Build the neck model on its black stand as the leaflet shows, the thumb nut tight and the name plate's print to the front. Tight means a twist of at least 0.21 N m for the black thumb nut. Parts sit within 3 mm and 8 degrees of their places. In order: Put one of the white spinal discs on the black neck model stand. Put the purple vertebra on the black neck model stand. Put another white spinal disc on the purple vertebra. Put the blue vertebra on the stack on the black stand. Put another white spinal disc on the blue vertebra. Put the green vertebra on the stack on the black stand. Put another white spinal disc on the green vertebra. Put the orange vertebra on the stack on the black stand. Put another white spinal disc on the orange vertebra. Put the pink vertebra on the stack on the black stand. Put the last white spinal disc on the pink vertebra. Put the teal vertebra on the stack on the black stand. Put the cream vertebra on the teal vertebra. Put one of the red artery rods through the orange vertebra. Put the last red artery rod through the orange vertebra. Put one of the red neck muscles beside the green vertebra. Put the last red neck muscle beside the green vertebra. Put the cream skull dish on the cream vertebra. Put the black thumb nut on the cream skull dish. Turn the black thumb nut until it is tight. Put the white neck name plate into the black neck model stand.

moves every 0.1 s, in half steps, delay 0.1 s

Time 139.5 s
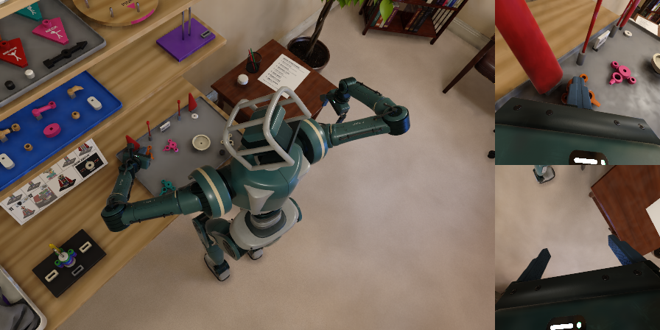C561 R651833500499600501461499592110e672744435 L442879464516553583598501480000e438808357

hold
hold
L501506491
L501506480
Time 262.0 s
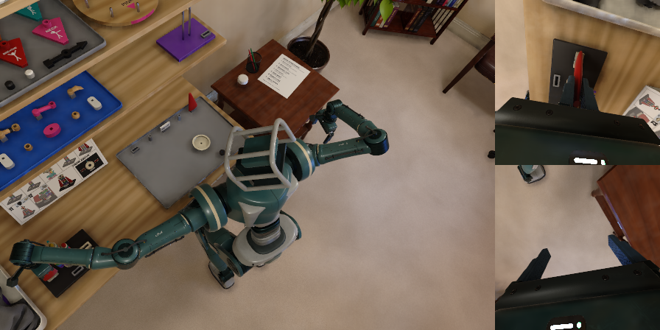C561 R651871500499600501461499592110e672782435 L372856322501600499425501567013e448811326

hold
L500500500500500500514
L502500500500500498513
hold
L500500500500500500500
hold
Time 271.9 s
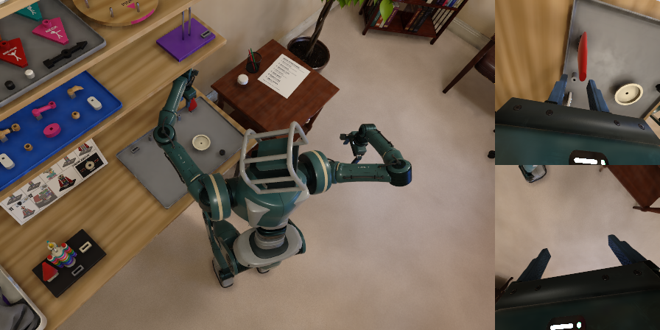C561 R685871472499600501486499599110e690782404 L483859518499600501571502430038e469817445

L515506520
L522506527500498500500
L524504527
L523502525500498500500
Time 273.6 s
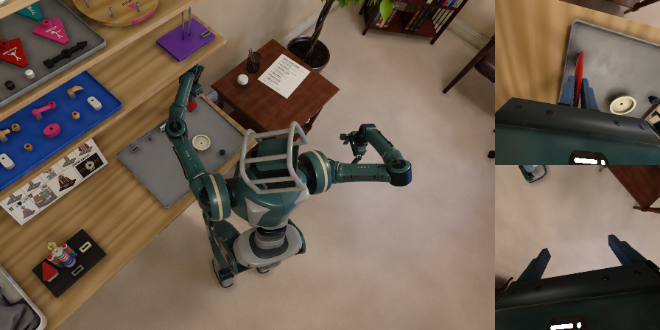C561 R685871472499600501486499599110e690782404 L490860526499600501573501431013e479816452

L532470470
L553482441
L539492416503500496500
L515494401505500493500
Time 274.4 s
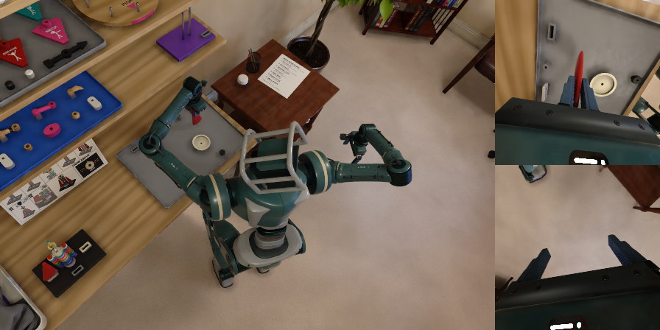C561 R685871472499600501486499599110e690782404 L493854494505599509573503431013e450820424

L442498383508500487500
L443498384508500487500
L443498386511500489500
L443496386511500489500
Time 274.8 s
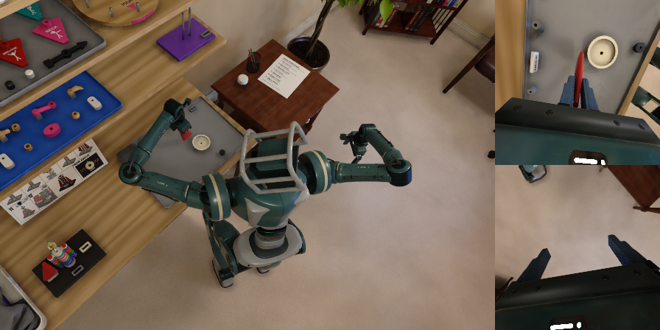C561 R685871472499600501486499599110e690782404 L481854470514598517573502432013e439823392

L442496384511500489500
L442498384511500489500
L444496384511500491500
L445496386509500491500
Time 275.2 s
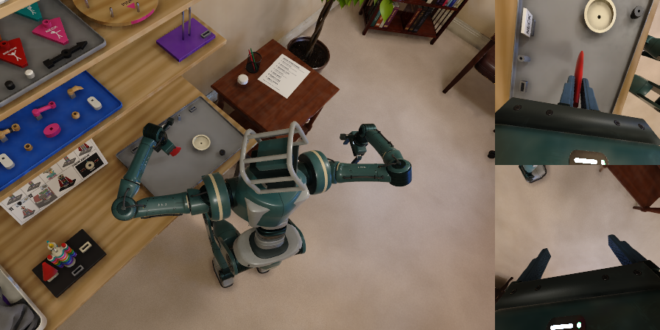C561 R685871472499600501486499599110e690782404 L470853448520595524574502432013e441821365

L445496386507498491500e570492370
L443496386505498493500e573504392
L443496386505500495500
L442498384
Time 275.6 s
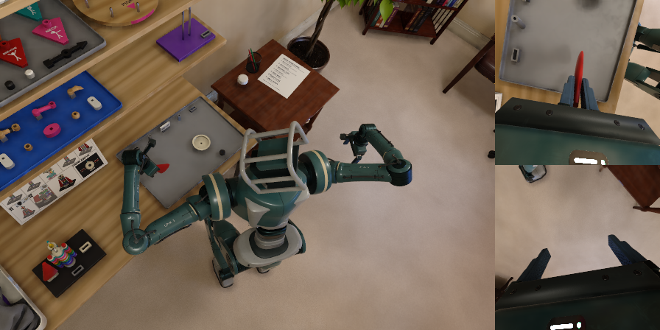C561 R685871472499600501486499599110e690782404 L457852421526591531574502433013e460819331

L441496385498500500500
L439494385496498503500
L438492383493498505500e546500466
L440492381487500510500e535502475
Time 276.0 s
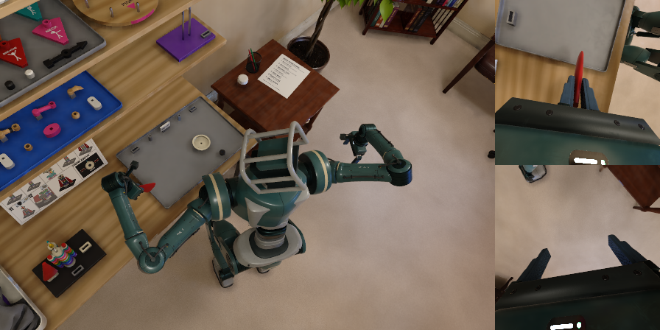C561 R685871472499600501486499599110e690782404 L446851399526591532574502433013e470819322

L438488379482500514500e534478479
L438486379476500519500e534452483
L434484378473500524500e529456488
L426484383473500524500
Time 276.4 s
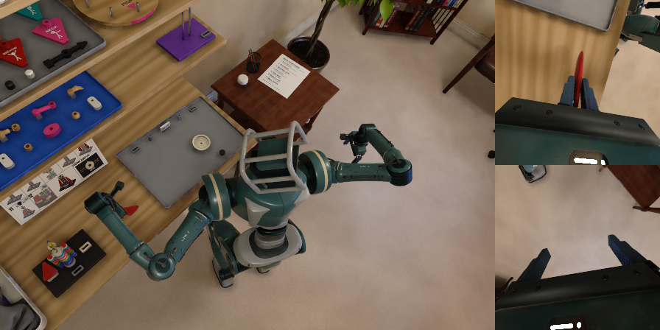C561 R685872472499600501486499599110e690782404 L431849370515597519574502433013e480813317

L413488392475498521500
L403492406476498519500
L392496431484500514500
L384502461e432476551
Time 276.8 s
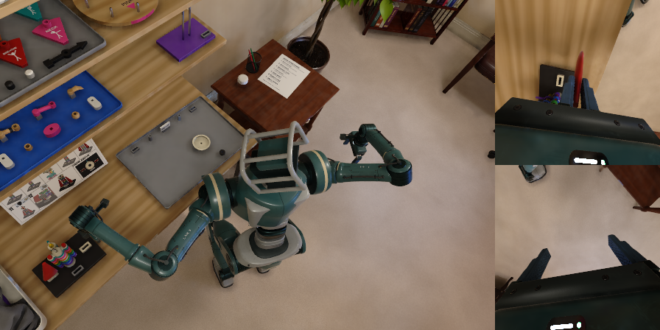C561 R685871472499600501486499599110e690782404 L413847349501600503575501433013e476808320

L403514480e436482551
L441526494
L471526498
L488518502
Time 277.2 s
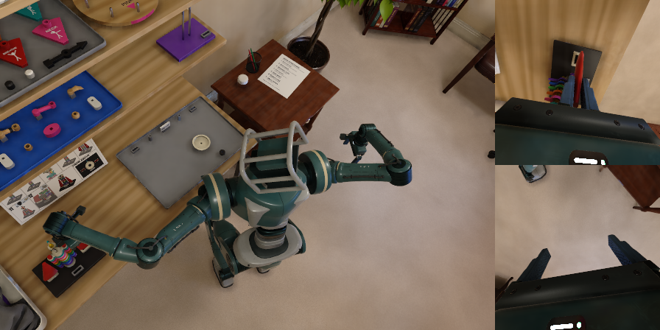C561 R685871472499600501486499599110e690782404 L397850344499600502574502433013e467807327

L496512503
L500510502
L500506502
hold
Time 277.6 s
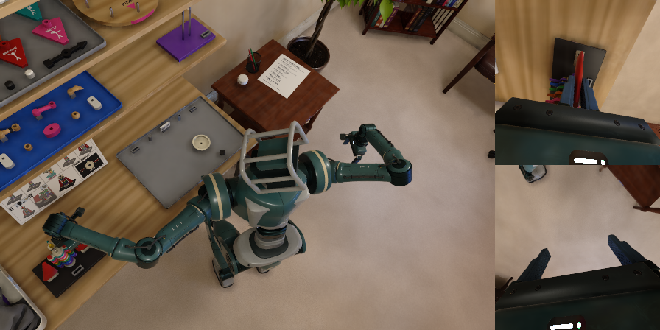C561 R685871472499600501486499599110e690782404 L396853344499600501574502433013e466807327

hold
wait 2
L498500502
L499502504
L499502504
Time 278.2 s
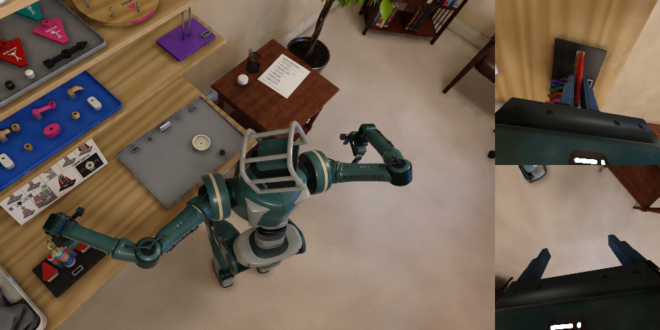C561 R685871472499600501486499599110e690782404 L395853345499600501574502433013e466807327

L500502502
L500504500
L500504500
L500506500
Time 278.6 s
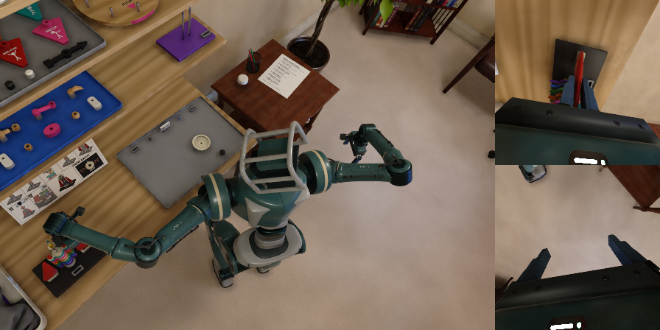C561 R685871472499600501486499599110e690782404 L395854345499600501574502433013e466808327

L500508500
L500508500
L500510502
L500510502
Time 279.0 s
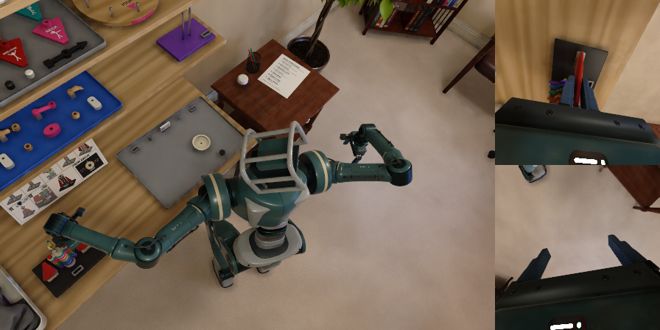C561 R685871472499600501486499599110e690782404 L395855345499600501574501433013e466808327

L500508502
L498508502
L498508502
L500500500500500500500
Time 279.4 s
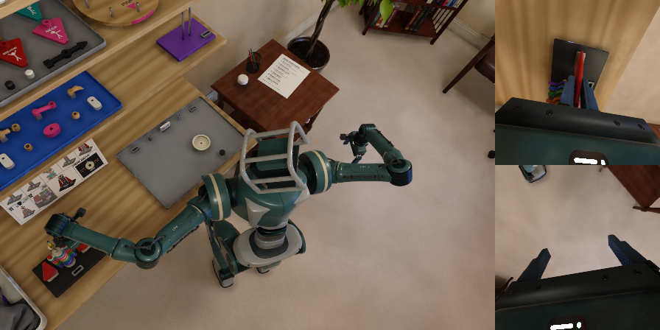C561 R685871472499600501486499599110e690782404 L396857345499600501574501433013e466808327

hold
hold
hold
hold
hold
